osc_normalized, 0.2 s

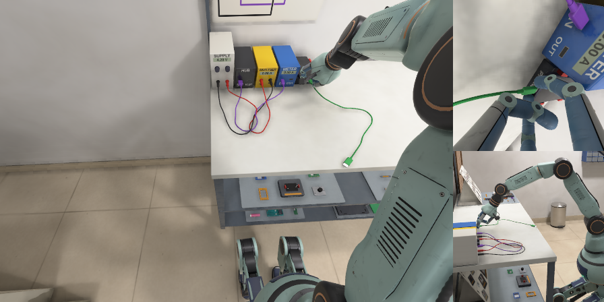R 631 -144 37, 55 -4 -84, 83 -5 55, 28, tips 0 29 102, 16 9 147, -17 10 147. Base. Camera 74 205 451, 55 -4 -84, -7 -100 0

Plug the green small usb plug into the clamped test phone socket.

[-0.008, 0.001, 0.000, 0.000, 0.000, 0.000, 0.60, 0.000, 0.000, 0.000, -0.001, 0.006, 0.002, 0.000, 0.000, 0.000, 0.000, 0.000, 0.000]
